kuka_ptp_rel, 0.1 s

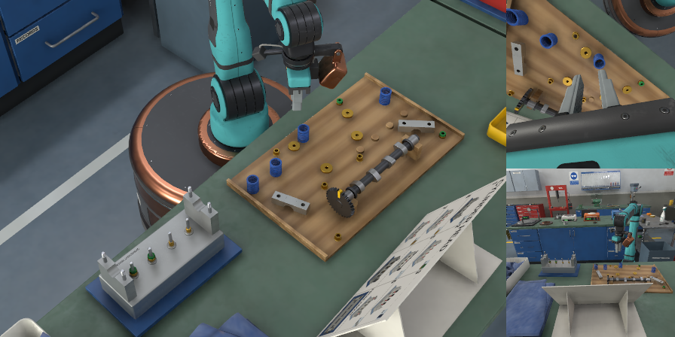R joints 44 -16 110 0 86 -72, 369 -298 160, -1 -1 -100, -48 88 0, 24. Camera 888 -1549 1533, -29 57 -77, 90 43 -2

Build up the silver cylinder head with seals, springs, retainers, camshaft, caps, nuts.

PTP_REL {A1 -3.29, A2 -0.87, A3 0.89, A4 -0.02, A5 -0.03, A6 3.62}
GRIP(23.4)
